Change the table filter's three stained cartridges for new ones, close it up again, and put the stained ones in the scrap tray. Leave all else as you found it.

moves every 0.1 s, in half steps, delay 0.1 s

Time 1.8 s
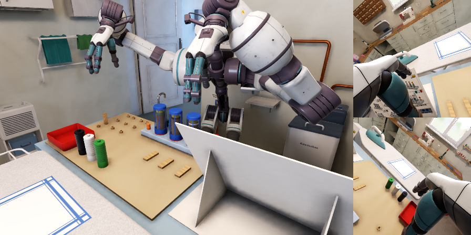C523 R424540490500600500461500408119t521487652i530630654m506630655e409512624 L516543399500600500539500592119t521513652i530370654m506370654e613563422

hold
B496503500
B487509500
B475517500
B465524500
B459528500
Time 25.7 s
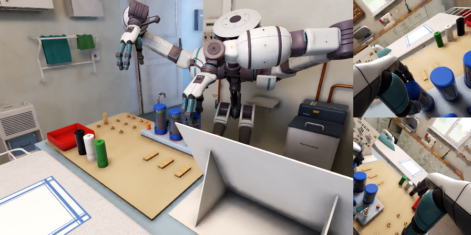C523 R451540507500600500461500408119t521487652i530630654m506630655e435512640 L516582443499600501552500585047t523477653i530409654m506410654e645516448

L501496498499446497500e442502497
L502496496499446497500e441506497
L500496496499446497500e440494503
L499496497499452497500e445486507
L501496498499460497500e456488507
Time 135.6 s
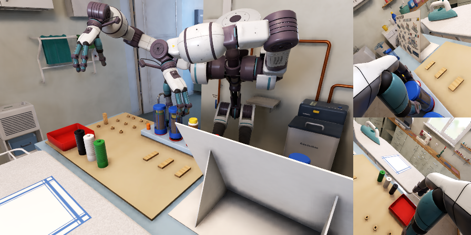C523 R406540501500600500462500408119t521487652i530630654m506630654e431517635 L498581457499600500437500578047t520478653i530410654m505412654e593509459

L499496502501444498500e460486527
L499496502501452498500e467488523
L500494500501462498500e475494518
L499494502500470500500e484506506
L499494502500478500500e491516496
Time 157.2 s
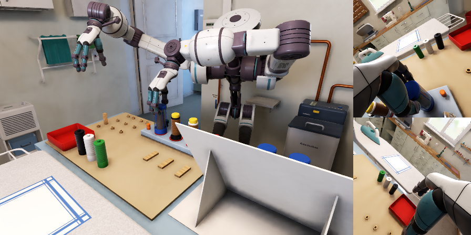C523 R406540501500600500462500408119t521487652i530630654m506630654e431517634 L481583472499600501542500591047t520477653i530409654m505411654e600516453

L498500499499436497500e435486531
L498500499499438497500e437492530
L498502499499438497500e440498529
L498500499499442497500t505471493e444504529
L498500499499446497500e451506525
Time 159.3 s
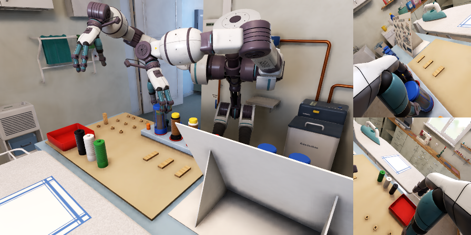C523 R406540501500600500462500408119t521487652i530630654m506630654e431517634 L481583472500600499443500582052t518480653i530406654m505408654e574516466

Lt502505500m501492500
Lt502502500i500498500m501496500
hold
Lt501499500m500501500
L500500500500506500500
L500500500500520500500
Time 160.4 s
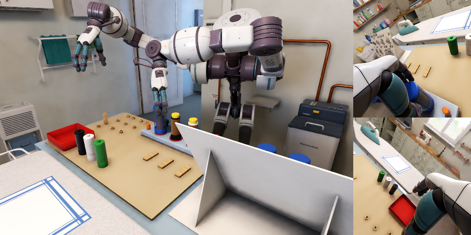C523 R406540501500600500462500408119t521487652i530630654m506630654e431516635 L481583472501600500487501599064t521484653i530400654m506400654e582513462

L501498498501592503500e590516456
L503500499501592503500e593530455
L503498499501592503500e590538456
L502500501503590503500e582548459
L501500498504588502500e574554464
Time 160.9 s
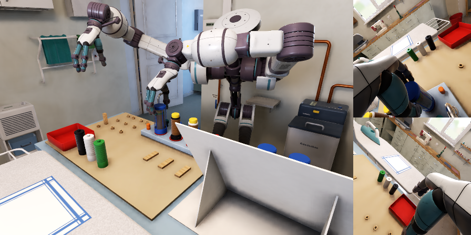C523 R406540501500600500462500408119t521487652i530630654m506630654e431517635 L481583472501600499567500574063t521484653i530400654m506400654e604518451

L501502498504586502500e559546473
L499500497503580503500e545540480
L500498500503574503500e529548482
L503502499504572502500
L499500497504574502500
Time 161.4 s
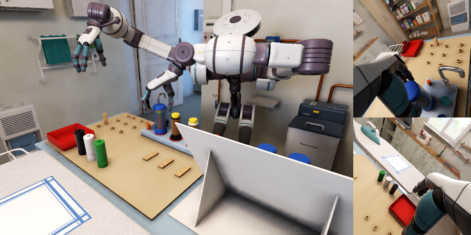C523 R406540501500600500462500408119t521487652i530630654m506630654e431517634 L481583472500600499600500507063t521484653i530400654m506400654e617530445

L499502497503574499500
L498502499503574499500e463566495
L498500499503574499500e452556501
L498500499503558499500e455540505
L497502501503540499500e465524505
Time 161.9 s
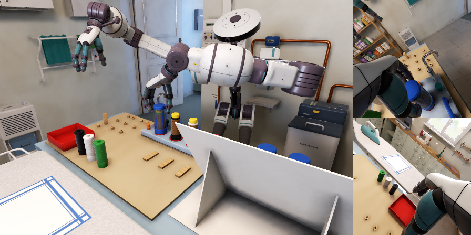C523 R406540501500600500462500408119t521487652i530630654m506630654e431517634 L481583472499600499581500442063t521484653i530400655m506400654e611547442

L499500502501520498500e479510504
L500500500501506498500e490504502
hold
Lt500498500i500502500m500502500
Lt500495500i500505500m500505500
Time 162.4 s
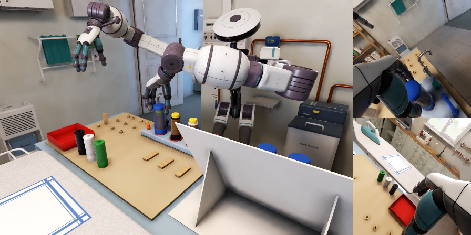C523 R406540501500600500462500408119t521487652i530630654m506630654e431516635 L481583472500600500573500432063t521484653i530400655m506400654e607551443

Li500505500
Lt500495500i500505500m500505500
Lt500496500i500505500m500505500
Li500501500m500505500
L500500500500498500500t500502500i500499500m500505500
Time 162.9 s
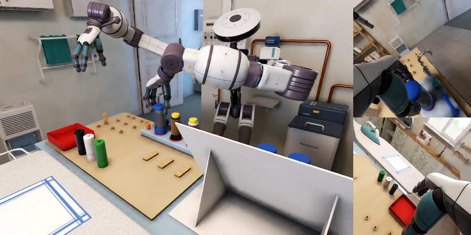C523 R406540501500600500462500408119t521487652i530630654m506630654e431517635 L481583472500600500573500432051t521479653i530406655m506408654e607551443

L500500500500492500500m500505500
L502500501500484500500t500499500i500501500m500499500
L502500501500476500500t501488499i500508499m500502499
L502500501500468500500t502477496i500515498m500506498
L500500500500458500500t503471494i500518496m500510497e534466497
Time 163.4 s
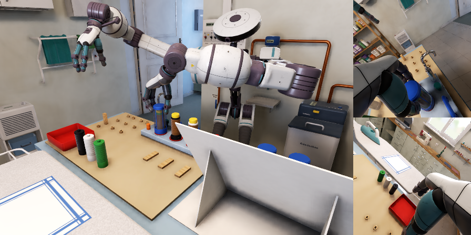C523 R406540501500600500462500408119t521487652i530630654m506630654e431517635 L481583472500600500582500443049t520478653i530407655m506410654e609549443

L500500500499450502500e538454498
L502498501499444502500t504471494i499519496m500510498e536446502
L500498500500440500500e527438507
L500498500500438500500
L501498503499438502500
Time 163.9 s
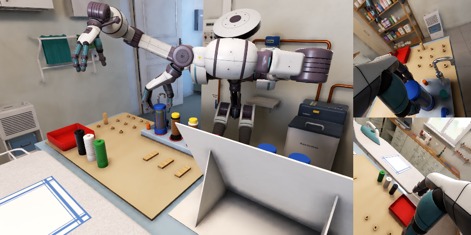C523 R406540501500600500462500408119t521487652i530630654m506630654e431517635 L481583471501600501600499491046t521477653i530408654m505413654e617536443

L499498502499438502500
L499500502499438502500e485442520
L497500501498438499500e475444522
L497500501498438499500e467452523
L497500501498438499500e459456524
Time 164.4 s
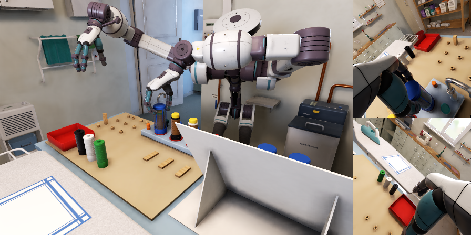C523 R407540501500600500462500408119t521487652i530630654m506630654e431517634 L481583472500600501588500548046t520477653i530409654m505413654e616521447

L497500501498438499500e452458527
L496500500498438499500e444464529
L496500500498438499500e439490520
L496500500498438499500e435510514
L496502500499438497500
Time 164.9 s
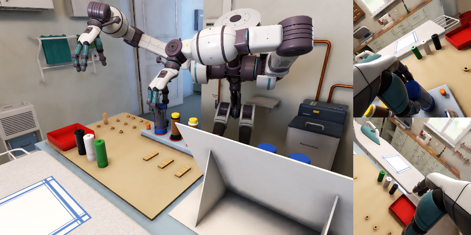C523 R407540502500600500462500408119t521487652i530630654m506630654e431516635 L481583472499600501547500589046t519477653i530409654m505413654e604513453

L494502500499438497500
L494502500499438497500
L496502500499438497500e436490534
L496502500499438497500e438492534
L494502500499440497500t507470493m501508497e442502530
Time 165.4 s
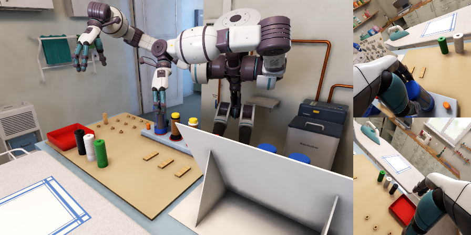C523 R407540501500600500462500408119t521487652i530630654m506630654e431516635 L481583472499600501490499599046t519477653i530409654m505413654e588513460

L494502498499446497500e448506526
L496502498499454497500
L494500498499462497500
L495500496501472498500
L495500496501480498500
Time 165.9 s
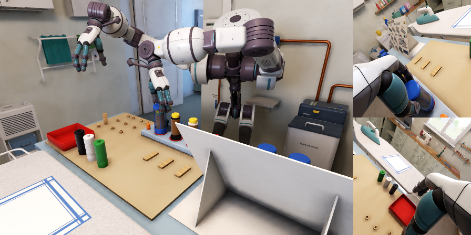C523 R406540502500600500462500408119t521487652i530630654m506630654e431517635 L481583472500600500448500586046t518477653i530409655m505412654e576514465

L495500496500488500500
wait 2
Lt507477496i499513497m501507498
Lt502492499i500505499m500502499
Lt500501500i500499500m500499500
hold
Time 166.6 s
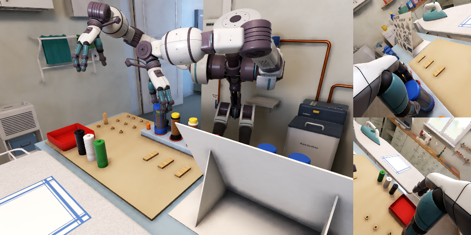C523 R407540502500600500462500408119t521487652i530630654m506630654e431517635 L481583472499600500442500582047t518478653i529408654m505412654e574515466

Lt501500500i500499500m500499500
Lt502500500i500499500m500499500
Lt502501500i500497500m500497500
Lt503504500i500494500m501491500
Lt504506500i500493500m501489500
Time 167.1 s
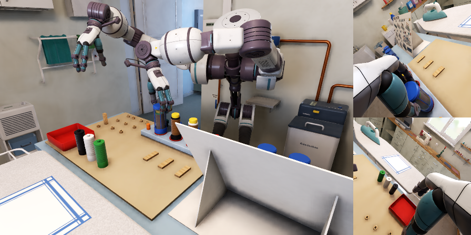C523 R406540501500600500462500408119t521487652i530630654m506630654e431517635 L481583472499600500442500582054t518481653i530406655m504408654e574515466

Lt503504500i500496500m501493500
Lt502501500
Lt501499500m500501500
L500500500501502498500
L499500502501514498500t500499500
L501500503500528500500
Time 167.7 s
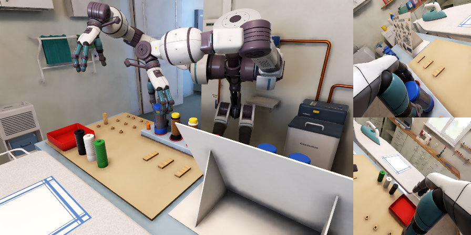C523 R406540501500600500462500408119t521487652i530630654m506630654e431517635 L481583472500600500443500582064t521485653i530401655m505400655e574515466

L502500501499544502500e537486485
L503500499500560500500e550484480
L502500501500576500500e565492469
L502498501502586501500e580500460
L502498501501590503500e588510457
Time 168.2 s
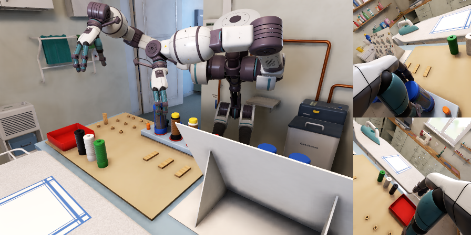C523 R406540501500600500462500408119t521487652i530630654m506630654e431517634 L481583472501600500487501599064t521484653i530401655m505400655e584513462

L501500498501592503500e591522454
L501500498502592501500e591534454
L501498498503592503500e588544457
L503502499503590503500e582554459
L503500499503588503500e569556466
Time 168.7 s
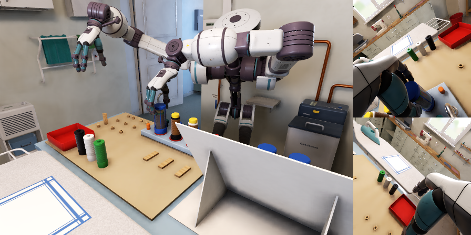C523 R406540501500600500462500408119t521487652i530630654m506630654e431517635 L481583472501600499567500574064t521484653i530401655m505400655e606519450

L501500498504582502500e553542477
L501500498504576502500e536546481
L498500499504574502500e521558481
L499500497504574502500e505568483
L499502497502574501500e488570486
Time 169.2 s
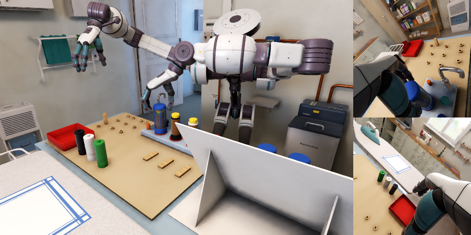C523 R406540501500600500462500408119t521487652i530630654m506630654e431517635 L481582472501600499600499507064t521484653i530401655m505400655e618531444

L499502497502576501500e473572491
L498504499503578499500e456570497
L498500499503566499500e454552502
L497500501503548499500e459534504
L500500500503528499500e474516504
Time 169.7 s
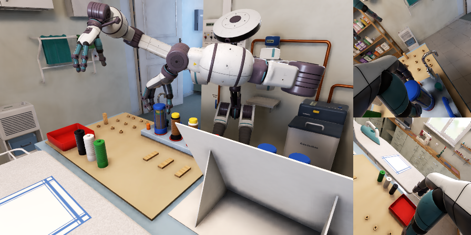C523 R406540501500600500462500408119t521487652i530630654m506630654e431517634 L481583472499600499581500442064t521484653i530401655m505400655e610548442

Le486506503
L500498500501502498500
L500502500
Lt500496500i500504500m500504500
Lt500495500i500505500m500505500
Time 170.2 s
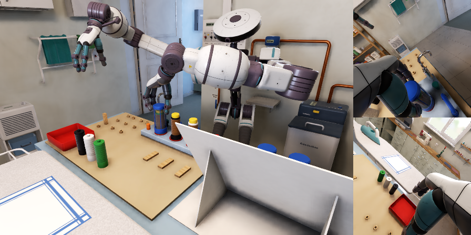C523 R406540501500600500462500408119t521487652i530630654m506630654e431517635 L481583472500600500573500432064t521484653i530401655m505400655e607551443

Lt500495500i500505500m500505500
Lt500496500i500505500m500505500
Lt500496500i500505500m500505500
Lt500496500i501500500m500505500
L500500500500496500500t500501500i500499500m500505500
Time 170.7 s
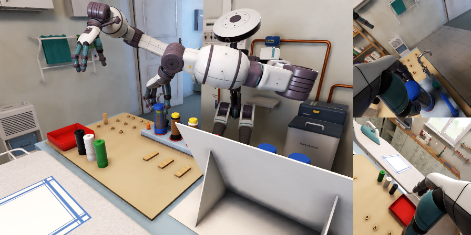C523 R406540501500600500462500408119t521487652i530630654m506630654e431517635 L481583472500600500573500432051t521479653i529406655m505408654e607551443

L503500499500488500500t500495499i500504499m500502499
L503500499500478500500t501484497i500512498m501504498
L501498498500470500500t502473495i500518497m501508498
L501498498500462500500t503472494i500519496m500510497e529468497
L500498500499452502500t503472494i499519496m500511497
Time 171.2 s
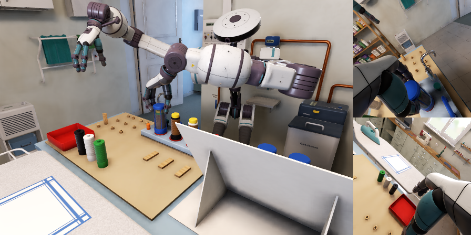C523 R406540501500600500462500408119t521487652i530630654m506630654e431517635 L481583472500600501583500444048t521476653i530407654m506410654e610549442

L500496500499444502500i499519496
L500496500500440500500
L500498500500440500500t504472493e519434510
L500498500497438501500
L499496502497438501500
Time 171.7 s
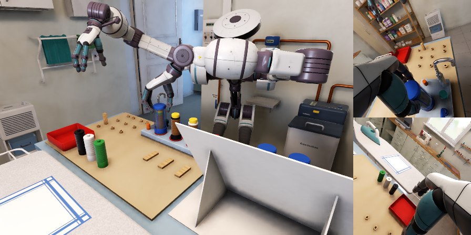C523 R406540501500600500462500408119t521487652i530630654m506630654e431517635 L481583472501600501600499492047t521477653i531408654m505411654e618535443

L497496501499438502500
L497496501500438500500e480444522
L499496502498438499500e470444524
L498496504498438499500e461450525
L497498503498438499500e454454526
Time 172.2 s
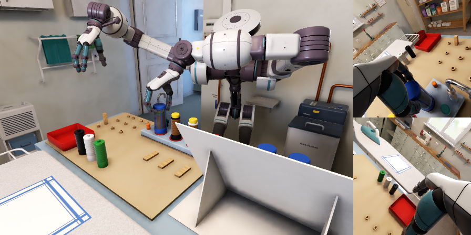C523 R406540501500600500462500408119t521487652i530630654m506630654e431517634 L481583472500600501587500549047t521477653i531409654m505412654e615520448

L497498503498438499500e446462529
L497498503498438499500e441490521
L495498502498438499500e437508515
L495498502499438497500
L497498503499438497500
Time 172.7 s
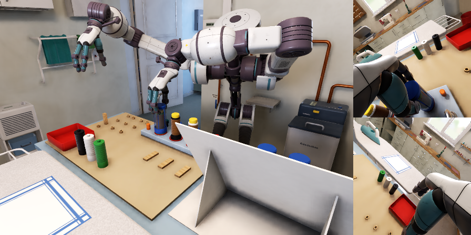C523 R406540501500600500462500408119t521487652i530630654m506630654e431517634 L481583472499600500545500589047t520477653i530409654m505412654e602514454

L497498501499438497500t506471494m501508498e437486532
L497498501499438497500e437488532
L496498500499438497500t507470493e437494532
L496498500501440498500e442498530
L496498500501444498500e447504528
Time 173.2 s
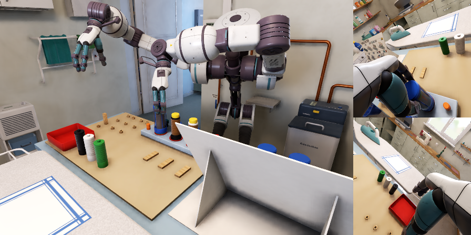C523 R406540501500600500461500408119t521487652i530630654m506630654e431516635 L481582472499600500488500599047t519477653i530409654m505412654e586512461

L496500500499450497500e453506524
L496500500499458497500e462508519
L496500498501468498500e472508514
L496500498503476499500
L494498498501486498500
